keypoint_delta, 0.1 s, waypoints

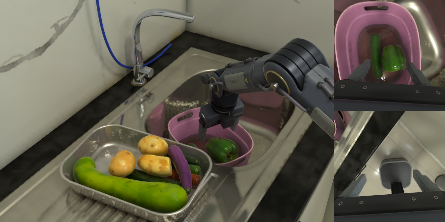R 501 617 918, 0 100 0, 98 0 21, 110. L 130 850 1058, -4 95 29, 92 -8 39, 88. Camera 1652, -1 59 81, 100 2 0

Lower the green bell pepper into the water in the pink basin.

R500500500499499499499499499 L503416486518500509479503488
